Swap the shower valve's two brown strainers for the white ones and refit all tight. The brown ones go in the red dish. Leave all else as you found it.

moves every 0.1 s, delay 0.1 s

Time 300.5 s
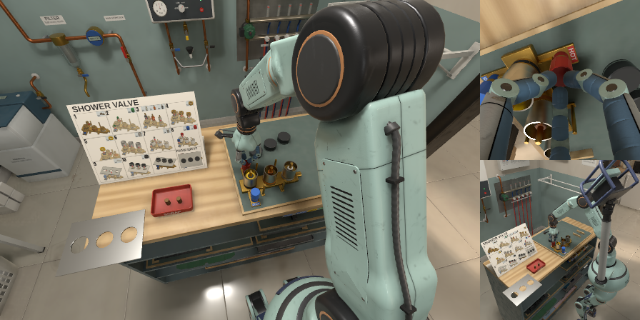C552 R507645361501600499551500586009t500487647i511507647m489507647e532529299 E483552

R500500500500444501500
R500501500500443500500
R500501500500443500500
R500500500499445500500
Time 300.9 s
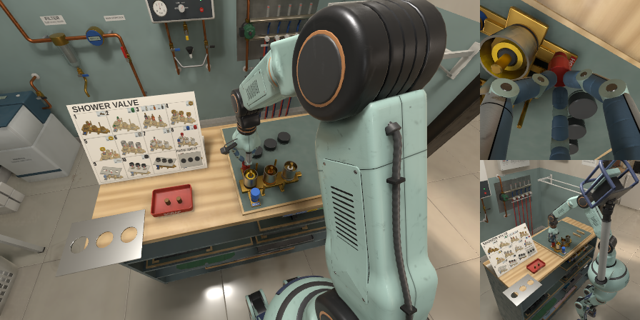C552 R507645361500600500470500596009t500487647i511507647m489507647e532529299 E483552

R501500500499445500500
R500500500500444501500
R500500500500445501500
R500500500500445500500
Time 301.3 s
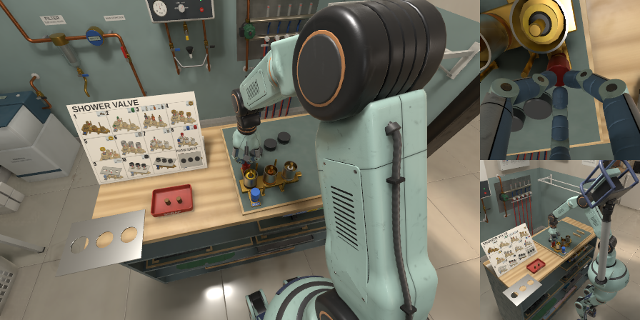C552 R507645361500600500405500533009t500487647i511507647m489507647e533529299 E483552

R500501500500445500500
R500500500500444500500
R500500499500445500500
R500500499500444500500
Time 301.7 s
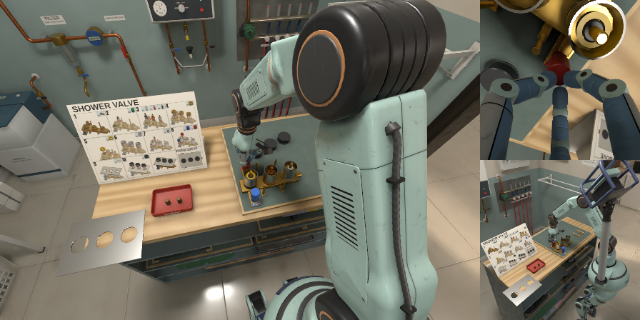C552 R508645361500600500407500462009t500487647i511507647m489507647e533529299 E483552

R500500500499444500500
R500500500499444501500
R500500500500444501500
R500500500500444501500
